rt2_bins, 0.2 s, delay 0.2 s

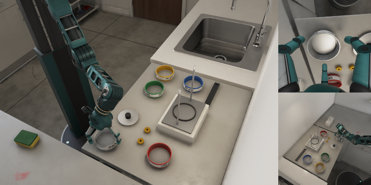R 557 -142 51, 0 0 -100, 26 97 0, 121, tips 0 -69 152, 59 34 152, -59 34 152. Base. Camera 1165 -403 932, -56 43 -71, 66 75 -7

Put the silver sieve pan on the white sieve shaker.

0 128 129 124 128 128 128 75 128 132 128 122 125 129 134 125 129 128 128 128
